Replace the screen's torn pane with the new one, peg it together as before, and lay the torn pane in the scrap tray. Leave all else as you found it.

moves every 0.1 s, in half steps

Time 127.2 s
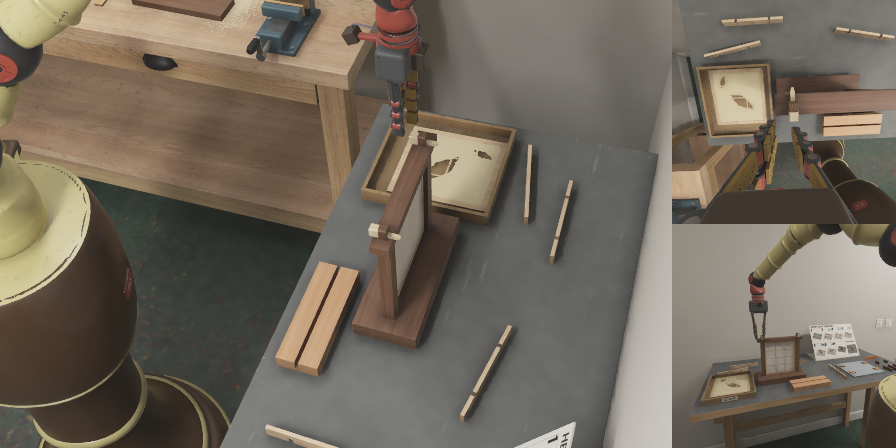C550 R505766521496600500463499407025e404658505

R446430496
R441416493
R447414492
R455424491
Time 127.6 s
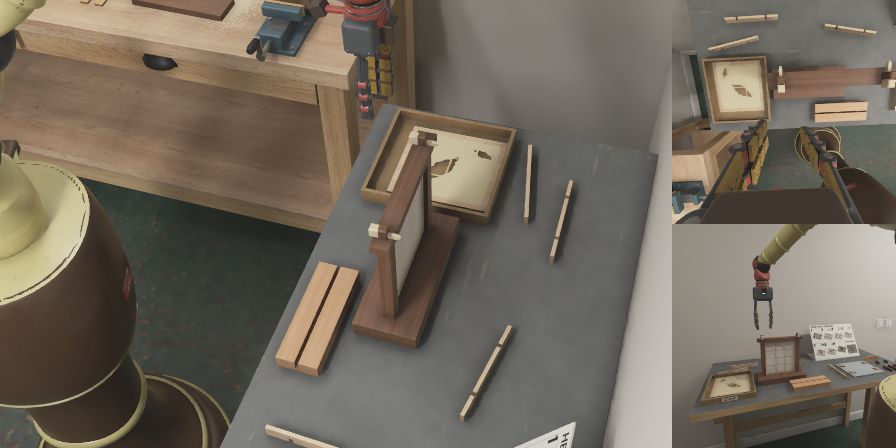C550 R495752521497600500463499407052e392646503

R468446493
R481466493
R490486495
hold
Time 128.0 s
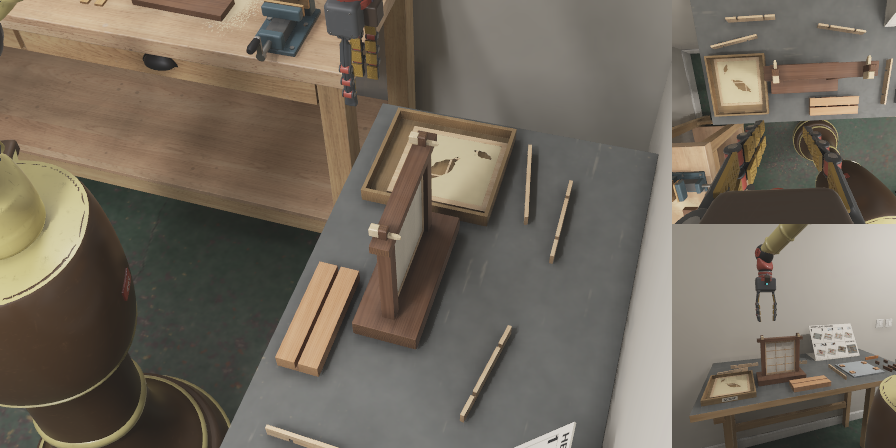C550 R489742520496600500463499407060e386643502

R497496497
hold
hold
hold
